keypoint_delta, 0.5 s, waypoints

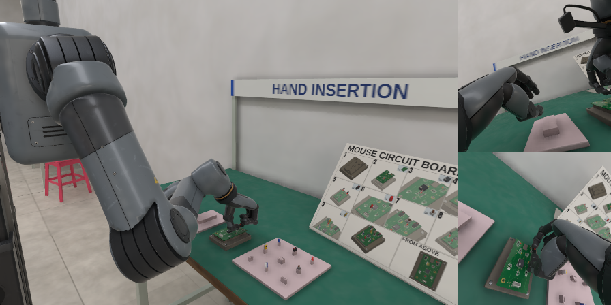R 36 423 789, 2 100 3, 85 -4 53, 3, tips 18 31 107, 25 57 109, 6 44 72, -13 41 63. L -104 383 902, 83 49 27, -32 82 -48, 26, tips 17 -26 124, 25 -68 125, 6 -68 124, -13 -41 66. Base. Camera 460, 0 24 97, 100 0 0

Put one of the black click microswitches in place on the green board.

R482507532506500506502500494t500502499i500499499m500500500r500500500 L500501500502495503499502499t500500500i500500500m500500500r500500500 B500500500
